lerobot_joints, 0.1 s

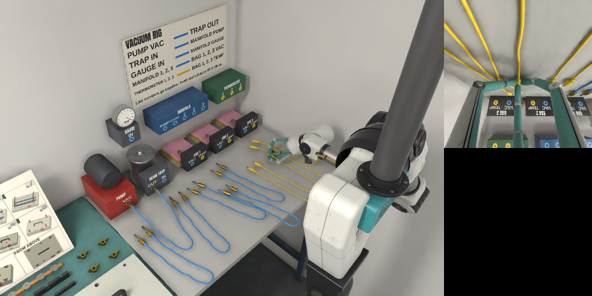R joints -13 33 9 102 35 -47 -61, 535 -515 16, 70 -1 -71, 36 87 35, 6, tips 0 -11 199, 10 7 199, -5 2 197. Torso joints 533. Base. Camera -149 555 1101, 51 -57 -64, -74 -67 0
{"j1.pos": -13.5, "j2.pos": 32.9, "j3.pos": 9.4, "j4.pos": 101.8, "j5.pos": 34.5, "j6.pos": -46.9, "j7.pos": -61.5, "grip.pos": 3, "thumb_x.pos": 0.0, "thumb_y.pos": -10.8, "thumb_z.pos": 198.7, "index_x.pos": 9.6, "index_y.pos": 7.1, "index_z.pos": 199.0, "middle_x.pos": -5.0, "middle_y.pos": 2.5, "middle_z.pos": 197.2, "t1.pos": 532.8, "forward.pos": 0.0, "left.pos": 0.0, "turn_left.pos": 0.0}

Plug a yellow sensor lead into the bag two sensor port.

{"j1.pos": -13.6, "j2.pos": 33.6, "j3.pos": 9.9, "j4.pos": 103.3, "j5.pos": 34.6, "j6.pos": -48.2, "j7.pos": -60.6, "grip.pos": 0, "thumb_x.pos": 0.0, "thumb_y.pos": -7.8, "thumb_z.pos": 197.7, "index_x.pos": 6.6, "index_y.pos": 2.1, "index_z.pos": 197.0, "middle_x.pos": -6.0, "middle_y.pos": 4.5, "middle_z.pos": 198.2, "t1.pos": 532.8, "forward.pos": 0.1, "left.pos": 0.0, "turn_left.pos": 0.0}
